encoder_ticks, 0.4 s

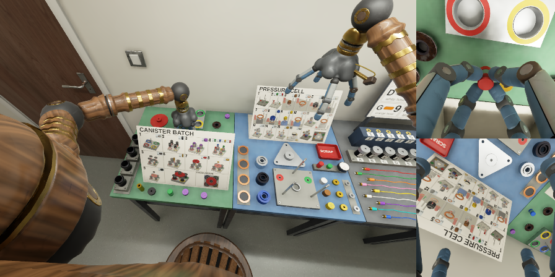R joints 35 73 -63 90 72 -116 -43, 751 -215 1235, 0 0 -100, 0 100 0, 195, tips 0 -110 179, 109 0 179, 0 109 179, -109 0 179. L joints 60 68 -104 98 66 -79 -161, 650 323 914, 1 0 -100, 91 -42 1, 20, tips 0 20 178, 20 0 178, 0 -20 178, -19 1 178. Torso joints 487. Base. Camera 109 23 1720, 54 18 -82, 31 -95 0
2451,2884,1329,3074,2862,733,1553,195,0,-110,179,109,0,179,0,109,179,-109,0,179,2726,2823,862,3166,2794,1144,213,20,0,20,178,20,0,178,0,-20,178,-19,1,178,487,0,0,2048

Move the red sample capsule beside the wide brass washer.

2450,2885,1329,3071,2862,734,1552,195,0,-110,179,109,0,179,0,109,179,-109,0,179,2783,2823,821,3247,2772,1144,246,5,0,11,174,6,0,171,0,-6,171,-6,0,171,486,0,0,2048
